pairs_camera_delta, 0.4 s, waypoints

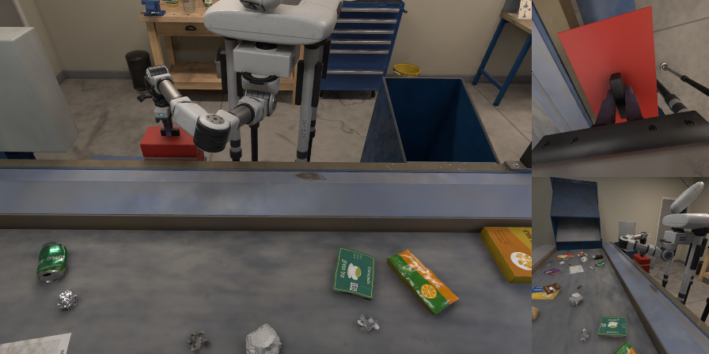R -367 -173 1262, -2 75 66, 0 -66 75, 16. Base. Camera 1756, 1 -75 -67

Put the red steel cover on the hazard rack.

position x=+0 y=+6 z=+6 rotation rx=+0.0 ry=+0.0 rz=+0.0 grip=-15 | base forward=+0 left=+0 turn_left=+0.0
